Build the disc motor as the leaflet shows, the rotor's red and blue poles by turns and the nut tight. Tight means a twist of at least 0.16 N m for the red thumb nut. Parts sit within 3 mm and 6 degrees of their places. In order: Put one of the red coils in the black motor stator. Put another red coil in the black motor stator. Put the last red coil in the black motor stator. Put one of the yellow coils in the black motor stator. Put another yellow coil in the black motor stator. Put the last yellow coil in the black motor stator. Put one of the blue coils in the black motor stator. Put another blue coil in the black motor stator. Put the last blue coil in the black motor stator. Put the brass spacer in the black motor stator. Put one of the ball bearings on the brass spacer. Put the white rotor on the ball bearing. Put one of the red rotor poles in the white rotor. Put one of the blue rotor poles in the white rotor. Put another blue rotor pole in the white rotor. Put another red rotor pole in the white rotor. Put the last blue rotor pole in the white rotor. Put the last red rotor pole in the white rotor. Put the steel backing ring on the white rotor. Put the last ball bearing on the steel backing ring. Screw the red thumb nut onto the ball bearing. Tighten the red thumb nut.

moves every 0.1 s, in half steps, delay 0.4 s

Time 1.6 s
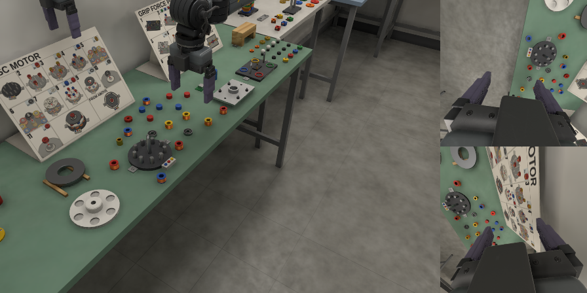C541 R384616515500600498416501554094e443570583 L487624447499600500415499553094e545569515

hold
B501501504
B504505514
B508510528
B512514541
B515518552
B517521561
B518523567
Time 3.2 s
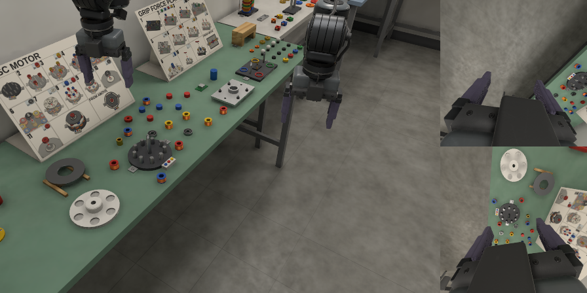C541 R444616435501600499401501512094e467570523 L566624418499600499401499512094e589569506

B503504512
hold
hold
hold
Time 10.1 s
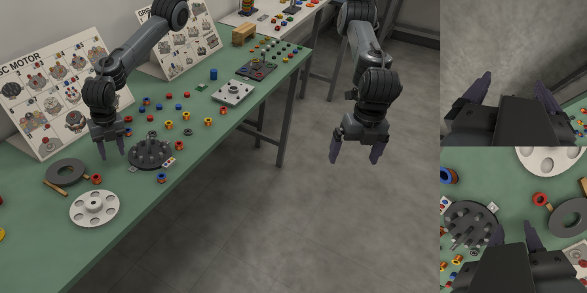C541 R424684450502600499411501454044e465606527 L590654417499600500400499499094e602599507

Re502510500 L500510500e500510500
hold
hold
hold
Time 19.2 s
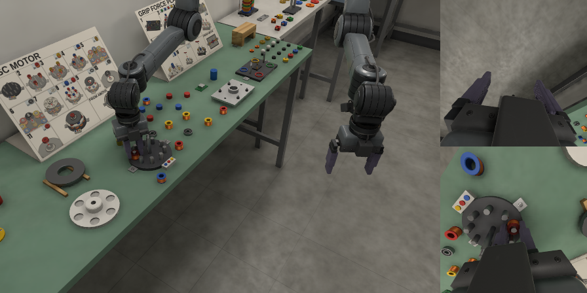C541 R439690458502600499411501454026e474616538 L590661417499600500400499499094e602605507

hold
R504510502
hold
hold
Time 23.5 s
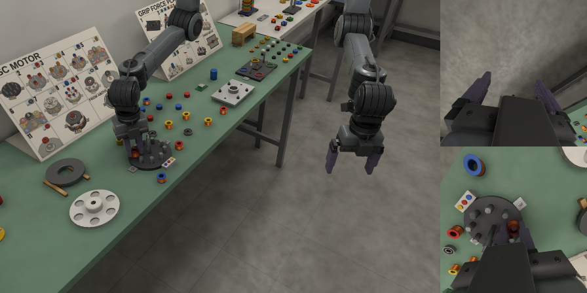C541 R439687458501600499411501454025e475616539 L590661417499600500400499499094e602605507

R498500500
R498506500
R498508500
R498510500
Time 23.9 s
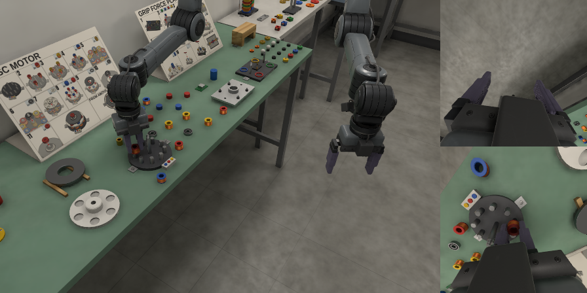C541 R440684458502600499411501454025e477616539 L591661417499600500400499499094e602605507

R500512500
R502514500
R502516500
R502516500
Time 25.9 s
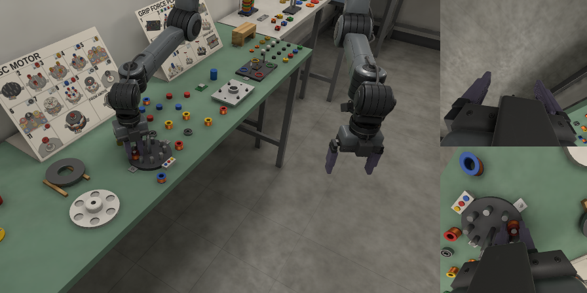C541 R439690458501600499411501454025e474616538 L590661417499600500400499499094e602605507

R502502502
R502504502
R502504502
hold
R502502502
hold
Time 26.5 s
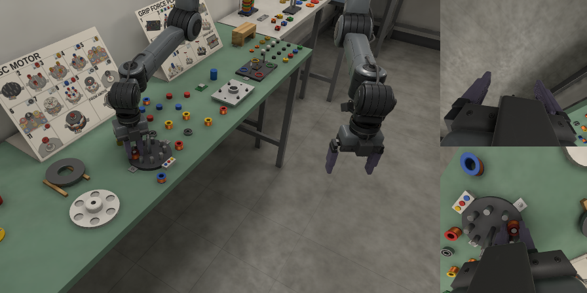C541 R439690458501600499411501454025e474616538 L590661417499600500400499499094e602605507

R502502502502500500514
R502502502502500500511
hold
hold
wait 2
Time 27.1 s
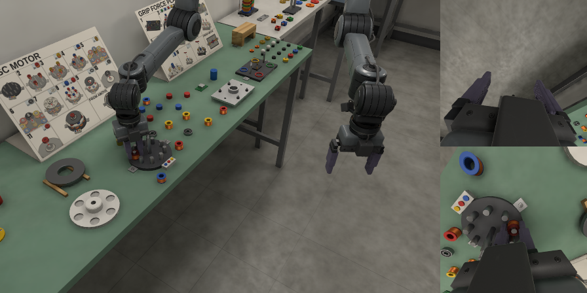C541 R439690458501600500411501454025e474616538 L590661417499600500400499499094e602605507

R500496500
R500484500
R500468500
R496450498
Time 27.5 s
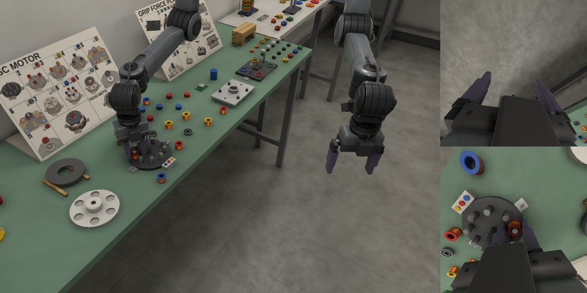C541 R439691458501600500411501454036e474616538 L590661417499600500400499499094e602605507

R496438498
R504432502500508500500
R510436505500514500500
R510462505500510500500
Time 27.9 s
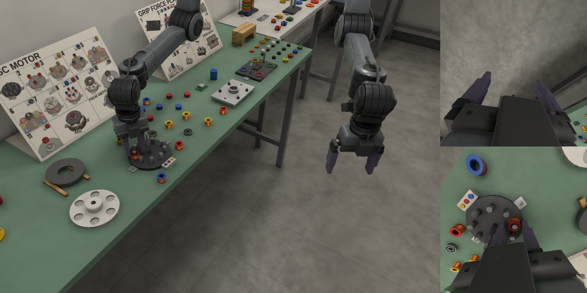C541 R439684458501600500411501454036e476616538 L590661417499600500400499499094e602605507

hold
R500500500
hold
R500500500500502498500
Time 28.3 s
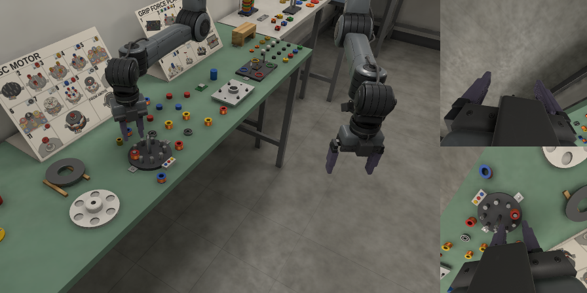C541 R440671459501600499408501460036e482616538 L591661417499600500400499499094e602605507

R506500504500506498500
R512500505500512500506
R519500509500518502500
R523500511500524500500
R525502510500530500500
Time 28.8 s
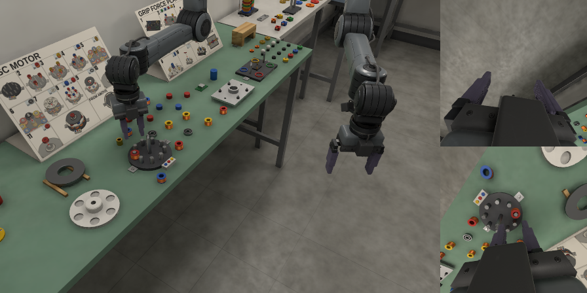C541 R441671459502600499408502462036e482616538 L590661417499600500400499499094e602605507

R527500510500532500500
R527500514500534500500
R529500512500534500500
R529500512500532500500
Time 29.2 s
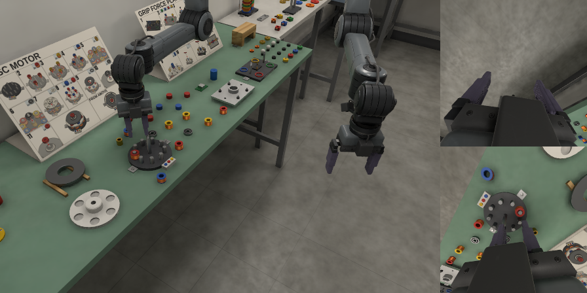C541 R445671461502600499403501477042e484617543 L590661417499600500400499499094e602605507

R529500512500532500500
R529500514500534500500
R527500516500534500500
R527500516500532498500
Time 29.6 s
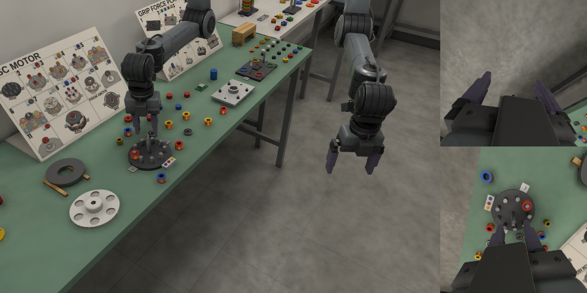C541 R451671464501600498400501503042e486617548 L590661417499600500400499499094e602605507

R529502514500532498500
R529502512500534500500
R527502512500534500500
R525500514500532500500
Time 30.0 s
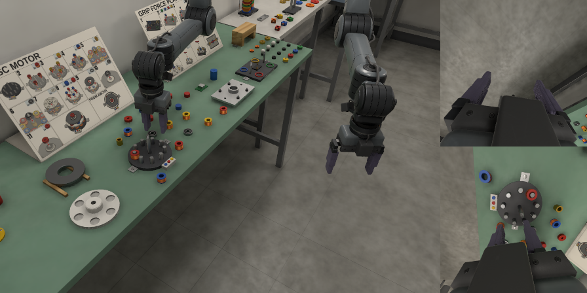C541 R457671467500600498404501528042e487617553 L590661417499600500400499499094e602605507

R527500516500532500500
R527502516500534500500
R527508516500534500500
R527518512500530500500
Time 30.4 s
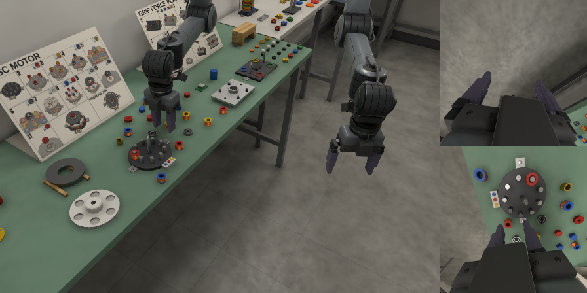C541 R464671470500600498415501552042e487617558 L590661417499600500400499499094e602605507

R525530510500528500500
R514544507500518500500
R506550502
R502542500
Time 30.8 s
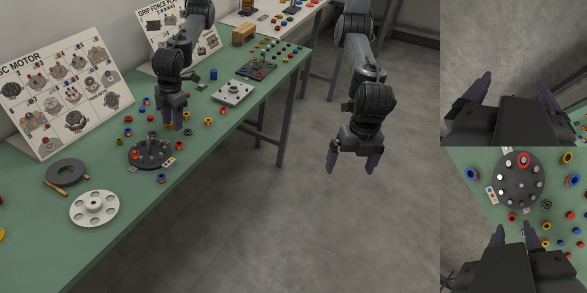C541 R469672473499600498431501572042e485616563 L590661417499600500400499499094e602605507

R500530500
R500516500
hold
R500500500
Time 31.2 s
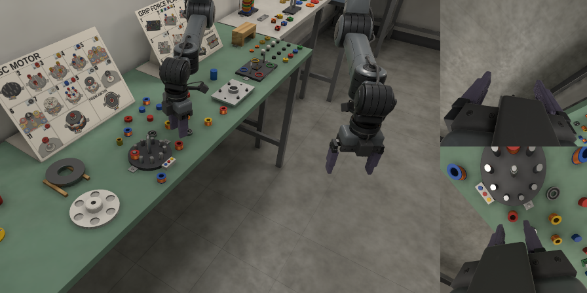C541 R472682474499600498439501579042e487616563 L590661417499600500400499499094e602605507

hold
hold
hold
R498504498
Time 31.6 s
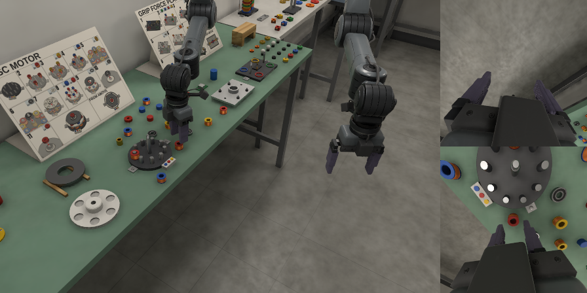C541 R472685474499600498439501579042e487616563 L590661417499600500400499499094e602605507

R498510498500502500500
R498520496
R500526496
R500524496
R498520498
R498516500
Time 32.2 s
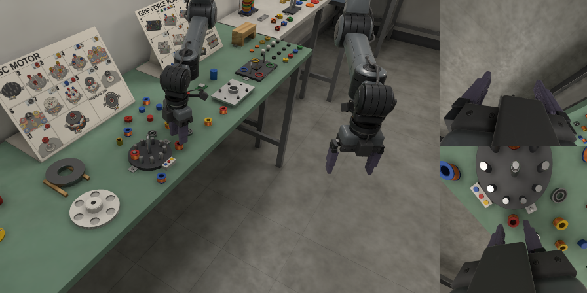C541 R472687474499600498440501580042e488616562 L590661417499600500400499499094e602605507

R498510500
R500506500
hold
hold
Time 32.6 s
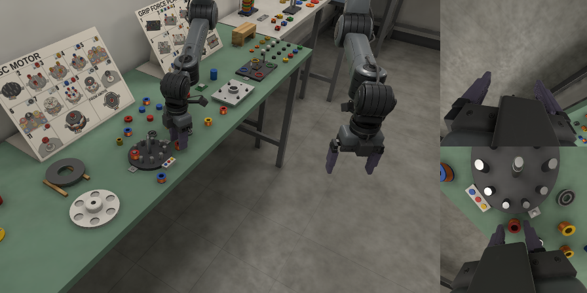C541 R472692474499600498440501580042e489616560 L590661417499600500400499499094e602605507

R500500500500500500479
hold
hold
hold
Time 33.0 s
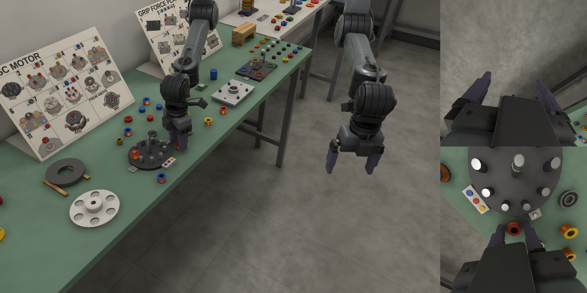C541 R472693474499600498440501580042e489616560 L590661417499600500400499499094e602605507

hold
hold
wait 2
R500500500500500500494
hold
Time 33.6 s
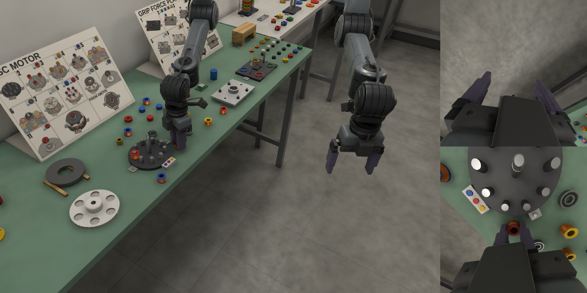C541 R472693474499600498440501580026e489616560 L590661417499600500400499499094e602605507

hold
R498482500
R498464500
R496448498500496500500
R491440491500492500500
R476454469502482500500
R463474450502472500500
R462488442500470498500
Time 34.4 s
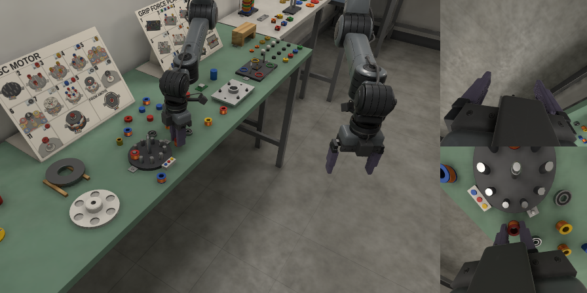C541 R471686473499600498439501579026e488616562 L590661417499600500400499499094e602605507

R467496448500472500500
R473504456500474500500
R476510463500480500500
R487518479498488500500
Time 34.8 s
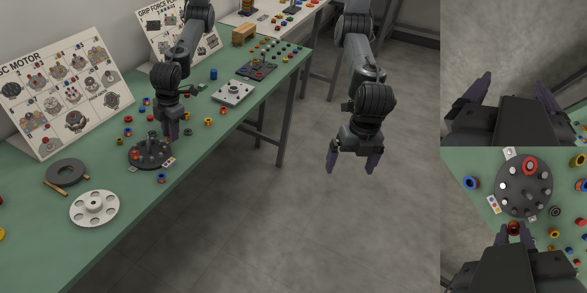C541 R464679464500600498425501566026e486617552 L590661417499600499400499499094e602605507

R494522492
R500516500
R500504500
R500500500
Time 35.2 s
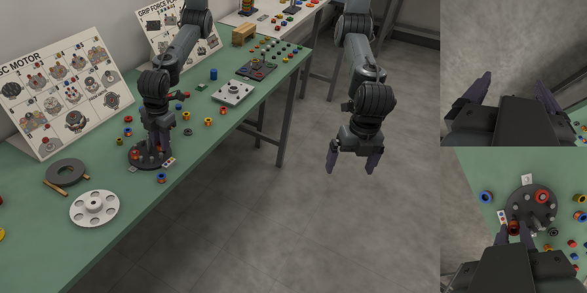C541 R459681456500600498416501554026e483617544 L590661417499600499400499499094e602605507

hold
hold
R500504500
R498510500
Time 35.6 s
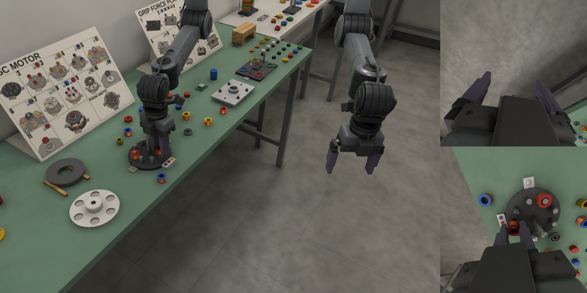C541 R459683456500600498416502554026e483617543 L590661417499600500400499499094e602605507

R498510500
R500506500
R502506498
R502510500
R500514500
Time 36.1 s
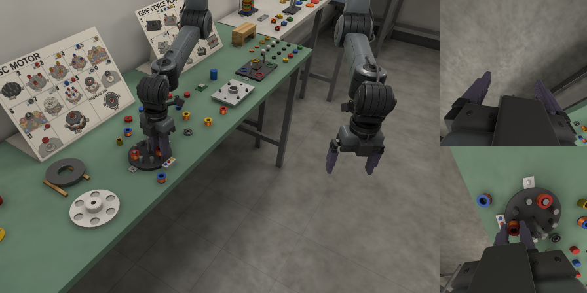C541 R459685456500600498416501554026e483617543 L590661417499600500400499499094e602605507

R500514502
R500514500
R500514500
R500512498
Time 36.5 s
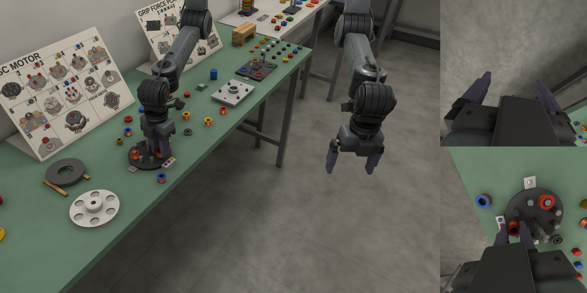C541 R459687456500600498416501554025e483617543 L590661417499600500400499499094e602605507

R500510498
R500508500
hold
hold
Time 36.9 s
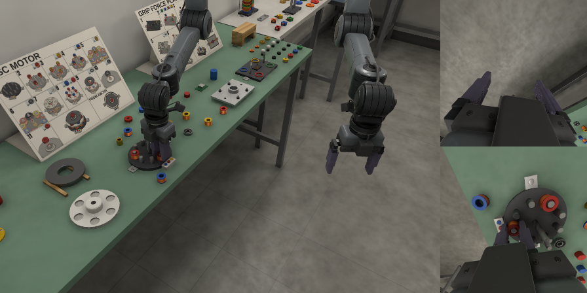C541 R459690456500600498416501554025e483617542 L590661417499600500400499499094e602605507

R500506500
R500504500500500500515
R500504500500500500511
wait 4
R502498500
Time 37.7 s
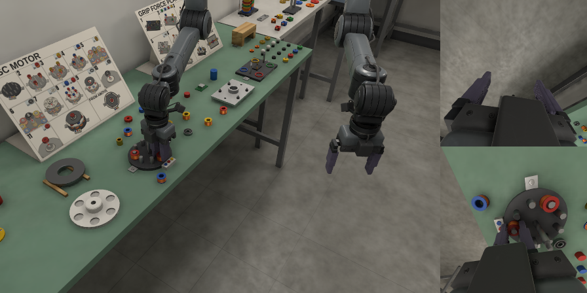C541 R459690456500600498416501554025e483617542 L590661417499600500400499499094e602605507

R502490500
R500484502
R500474500
R500466500
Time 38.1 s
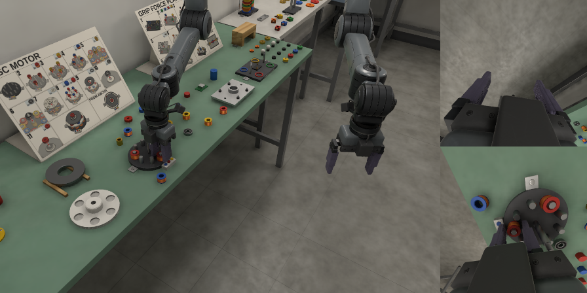C541 R459690456500600498416501554036e483617542 L590661417499600500400499499094e602605507

R500468500
R498474500
R498480500
R500484500
